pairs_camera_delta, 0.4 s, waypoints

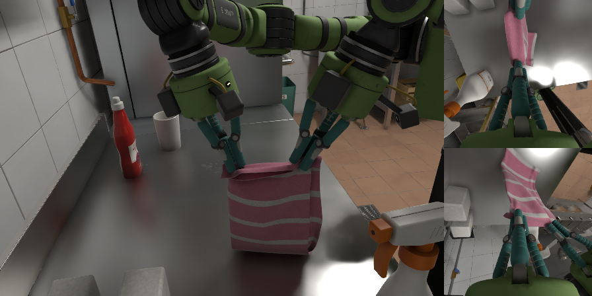R 17 19 490, 34 85 40, 57 -53 62, 5. L 116 15 473, -35 80 48, -35 -59 73, 6. Camera 476, -7 -88 -46

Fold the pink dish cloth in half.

R: position x=-9 y=-44 z=-26 rotation rx=+0.1 ry=+0.0 rz=+1.1 grip=-1 | L: position x=+0 y=-43 z=-27 rotation rx=-0.2 ry=+0.4 rz=-0.7 grip=-1
